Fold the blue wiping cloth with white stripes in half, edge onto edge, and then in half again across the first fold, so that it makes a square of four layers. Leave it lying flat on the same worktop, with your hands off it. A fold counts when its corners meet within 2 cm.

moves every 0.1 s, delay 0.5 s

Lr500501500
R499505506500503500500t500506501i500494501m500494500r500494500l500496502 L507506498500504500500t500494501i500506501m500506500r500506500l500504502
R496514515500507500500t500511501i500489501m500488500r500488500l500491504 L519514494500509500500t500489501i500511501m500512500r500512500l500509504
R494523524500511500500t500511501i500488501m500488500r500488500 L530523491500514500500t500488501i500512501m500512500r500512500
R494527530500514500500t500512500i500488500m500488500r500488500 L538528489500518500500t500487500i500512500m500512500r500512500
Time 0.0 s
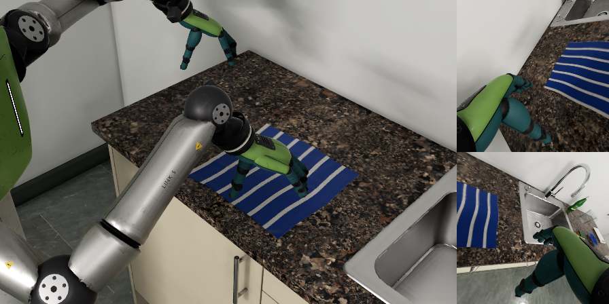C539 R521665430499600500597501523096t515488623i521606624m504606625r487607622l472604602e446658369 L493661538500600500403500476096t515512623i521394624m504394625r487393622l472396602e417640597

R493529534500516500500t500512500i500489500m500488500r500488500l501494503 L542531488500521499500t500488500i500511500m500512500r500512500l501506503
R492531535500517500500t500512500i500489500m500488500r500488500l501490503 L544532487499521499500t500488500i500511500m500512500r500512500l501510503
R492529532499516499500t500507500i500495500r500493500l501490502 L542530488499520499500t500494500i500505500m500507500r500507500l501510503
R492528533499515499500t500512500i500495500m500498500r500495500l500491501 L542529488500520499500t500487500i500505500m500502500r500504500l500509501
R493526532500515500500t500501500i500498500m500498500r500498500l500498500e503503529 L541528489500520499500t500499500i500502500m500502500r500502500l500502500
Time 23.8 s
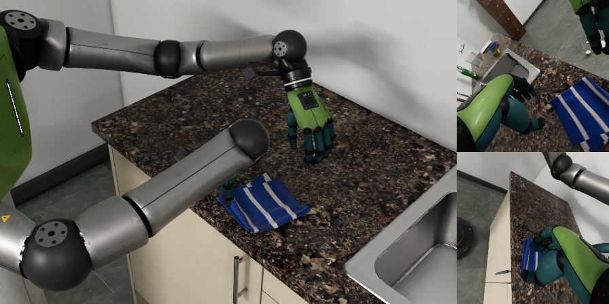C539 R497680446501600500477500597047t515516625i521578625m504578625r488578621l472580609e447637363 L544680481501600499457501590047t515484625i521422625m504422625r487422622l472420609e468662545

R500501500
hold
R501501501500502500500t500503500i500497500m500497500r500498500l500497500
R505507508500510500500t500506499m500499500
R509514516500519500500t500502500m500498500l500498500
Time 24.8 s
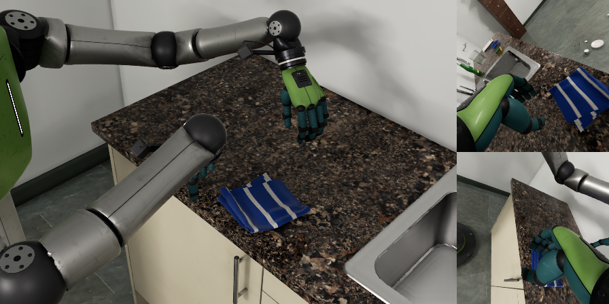C539 R487679446500600500487500599041t515519624i521575625m504576625r488577622l472578609e442636356 L542677490500600499457501590047t515484625i521422625m504422625r487422622l472420609e466661550

R514521527500532499500
R513518525500530499500
R512518522500528499500
R512519521500526499500
R510521519500523499500
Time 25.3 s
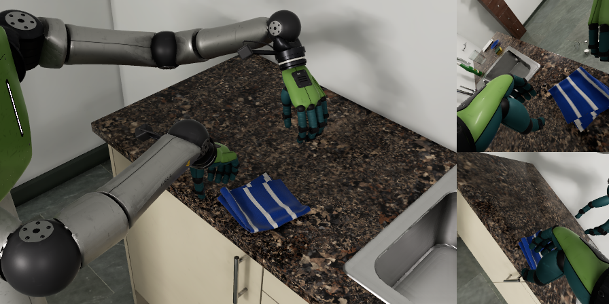C539 R495693462499600500550500587042t515518625i521575625m504576625r488576622l472578609e447631365 L542677490500600499457501590047t515484625i521422625m504422625r487422622l472420609e466661550

R508522515500518499500e507513526
R506524511500513499500e505514521
R504522507500508499500e503514514
R502518504500505500500e501512509
R501508502
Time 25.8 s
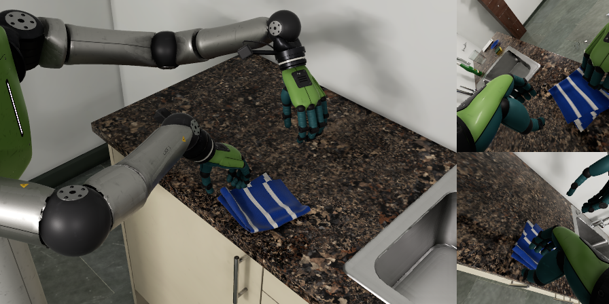C539 R501702473500600500583500555042t515518625i521575625m504576625r488576622l472578609e453633378 L542677490500600499457501590047t515484625i521422625m504422625r487422622l472420609e466661550

R500503501
hold
hold
R500500500t500504500i500496500m500497500r500497500l500496500
R500501500t500505500i500495500m500495500r500495500l500494500
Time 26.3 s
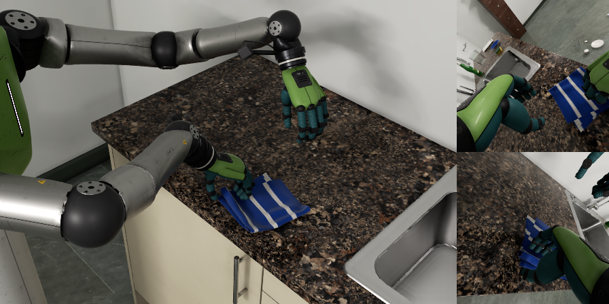C539 R503713477500600500592500539042t515518625i521575625m504575625r488576622l472578609e455640388 L542677490500600499457501590047t515484625i521422625m504422625r487422622l472420609e466661550

R501502500t500505500i500495500m500495500
Rt500505500i500495500m500495500r500495500l500495500
Rt500505500i500495500m500495500r500495500l500495500
Rt500505500i500495500m500495500r500495500l500495500
Rt500506500i500495500m500495500r500495500l500495500
Rt500506500i500495500m500495500r500495500l500495500
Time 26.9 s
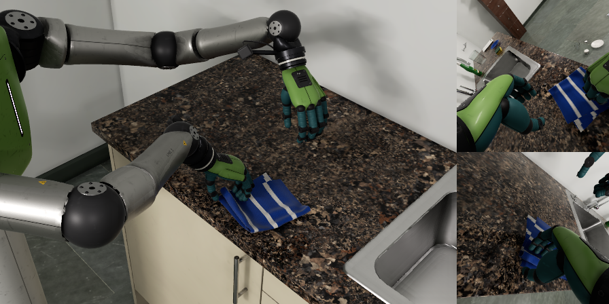C539 R503713477500600500592500539035t515522625i521571625m504572625r488573622l472573609e455641388 L542677490500600499457501590047t515484625i521422625m504422625r487422622l472420609e466661550

Rt500505500i500495500m500495500r500495500l500495500
Rt500506500i500494500m500495500r500495500l500495500
Rt500506500i500494500m500495500r500495500l500495500
Rt500506500i500494500m500495500r500495500l501495500
Rt500506500i500494500m500495500r500495500l501495500
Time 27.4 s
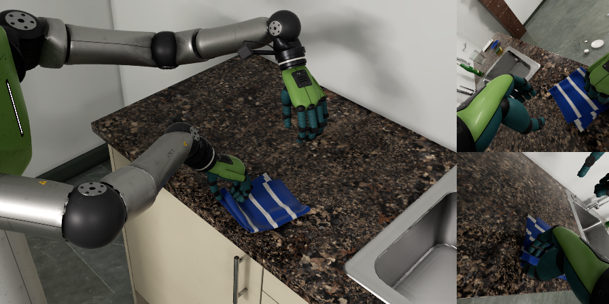C539 R503713477500600500592500539018t515530625i521563626m504564625r488564622l472565609e455641388 L542677490500600499457501590047t515484625i521422625m504422625r487422622l472420609e466661550

Rt500506500i500494500m500495500r500495500l500495500
Rt500507500i500493499m500495500r500495500l500495500
Rt500507499i500493498m500495500r500495500l500495500
R499500500m500494500r500495500l500495500
R497499499t500508498i499495499m500498499r500495500
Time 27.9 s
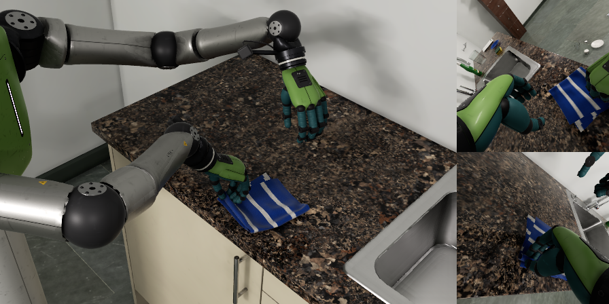C539 R503713477500600500592500539003t515538625i521555626m504557625r488557622l472558609e455641388 L542677490500600499457501590047t515484625i521422625m504422625r487422622l472420609e466661550

R496499498t501516496i499493498m500497498
R496499498t502521494i499490497m500496497
R497499499t502523492i499488495
hold
hold
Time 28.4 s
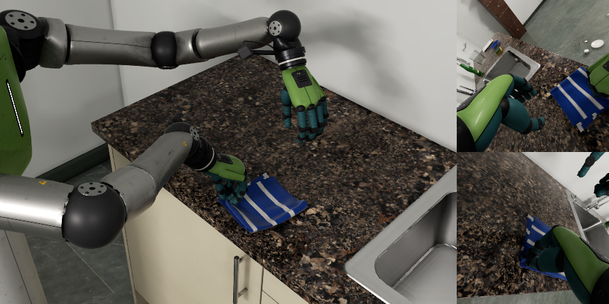C539 R503713477500600500592500539000t514538626i522551626m504551627r488549622l472550609e455641388 L542677490500600499457501590047t515484625i521422625m504422625r487422622l472420609e466661550

Ri497489496
hold
Rt503517494i498491497m501495497r499502500l500502500 L499505496500499500500
R499501499t502502499i500505501m500506499r499512501l498510502 L496517487500498500500
R497500499t502482500i500520501m500519500r499521501l498522502 L494529480501497500500
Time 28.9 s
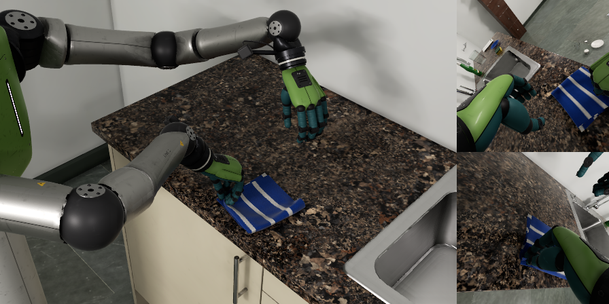C539 R501713477500600500592500539000t514542626i523551626m504553627r488547622l472549609e455641387 L542677490500600499457501590047t515484625i521422625m504422625r487422622l472420609e466661550

R495499498t502478499i500525500m500524500r500523500l501528500 L493537477501495501500
R493498497t501474499i499522499m500518500r501515499l502521498 L493539478500495500500
R490497495t500485499i499512498r501510499 L494540481500495500500
R488498495t500493499m500502499r500507500 L496536486500495500500
R487501495r500505500 L496532489500496500500
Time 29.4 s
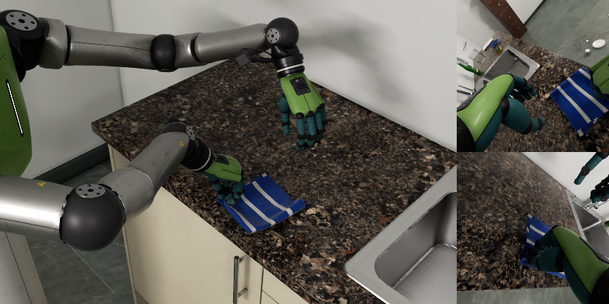C539 R501713477500600500592500539000t513542625i522553626m504556626r487554622l471555610e455641387 L541682487500600499455501589047t515484625i521422625m504422625r487422622l472420609e466663550

R489503496 L498527493500497500500
R493505497e499499497 L500523495
R496505498 L502519495
R498504499 L502515495
L502511496
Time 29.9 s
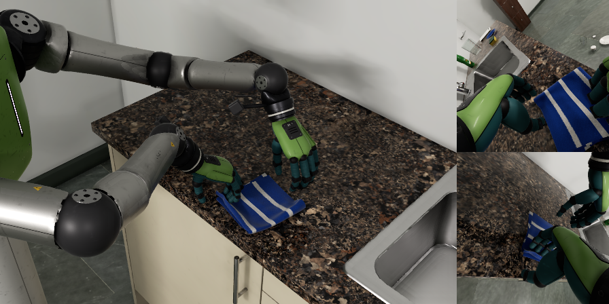C539 R496712474500600500592499539047t515516624i521578625m504577625r487577622l472580609e454640384 L538702477500600500447500585047t515484625i521422625m504422625r487422622l472420609e462673547

L502507498
L501504499
hold
R500496500 L500496500
R500486501 L500487500
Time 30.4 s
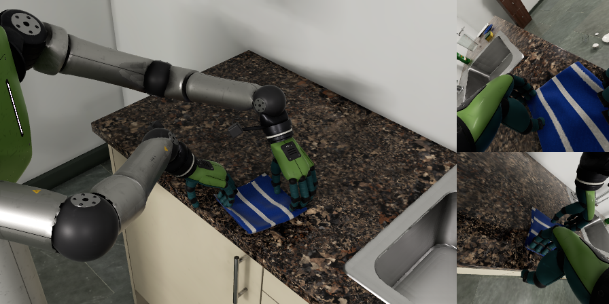C539 R493714473500600500592500539047t515516624i521578625m504577625r487578622l472580609e454640382 L538713474500600500445500584047t515484625i521422625m504422625r487422622l472420609e461678545

R500475500 L500475501
R499467499 L499466502
R498463495e498475493 L500463505
R494461490e495473487 L500462511
R490462483e492475480 L500462519
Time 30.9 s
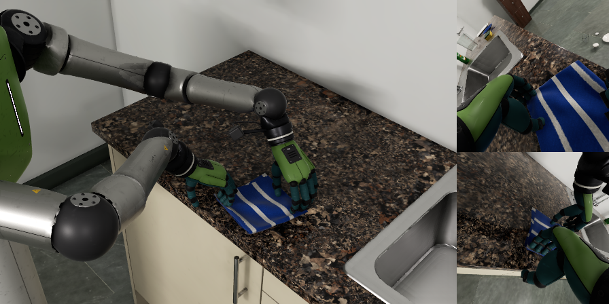C539 R493713473500600500592500539047t515516624i521578625m504577625r487578622l472580609e454640382 L538713473500600500445500584047t515484625i521422625m504422625r487422622l472420609e461679544

R487465476500500500500e489478474 L500465526
R485469471e485480470 L500469532
R483473468e483482467 L500473536
R482477468 L500476536
R485483473 L500483530
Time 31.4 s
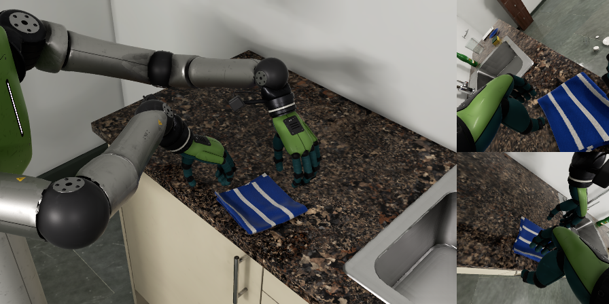C539 R491694470501600500592499539047t515516624i521578625m504577625r487578622l472580609e452629378 L538694477500600500445500584047t515484625i521422625m504422625r487422622l472420609e463672546

R490489480 L501489523
R495495490
L500499502
Le500496502
L500500500
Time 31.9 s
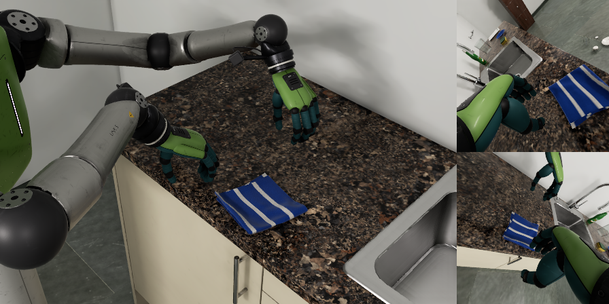C539 R483679454501600500592499539047t515516624i521578625m504577625r487578622l472580609e444619361 L538679495500600500445500584047t515484625i521422625m504422625r487422622l472420609e462664555

hold
hold
hold
hold
hold
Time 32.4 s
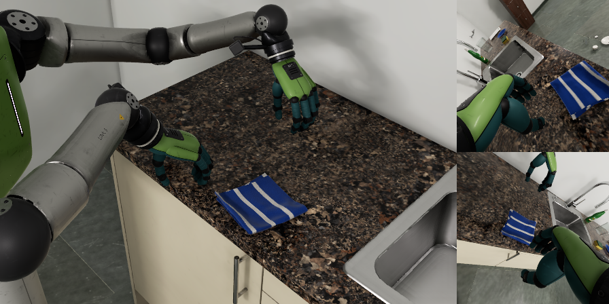C539 R481676450501600500592499539047t515516624i521578625m504577625r487578622l472580609e440618356 L538677499500600500445500584047t515484625i521422625m504422625r487422622l472420609e461662558

hold
hold
hold
hold
hold
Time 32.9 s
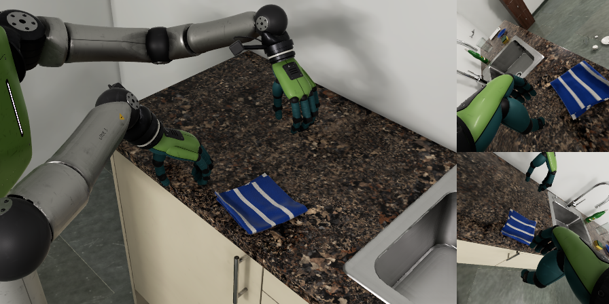C539 R481677450501600500592499539047t515516624i521578625m504577625r487578622l472580609e441618356 L538677499500600500445500584047t515484625i521422625m504422625r487422622l472420609e461662559

hold
hold
hold
hold
hold
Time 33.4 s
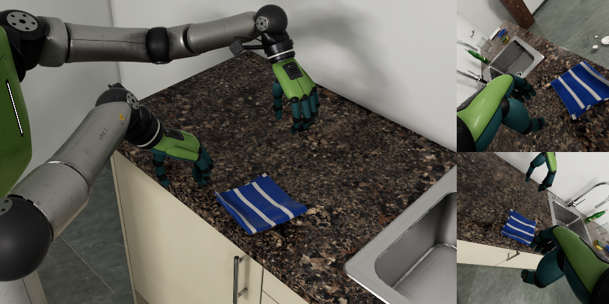C539 R481677450501600500592499539047t515516624i521578625m504577625r487578622l472580609e441618356 L538677499500600500445500584047t515484625i521422625m504422625r487422622l472420609e461662559

done
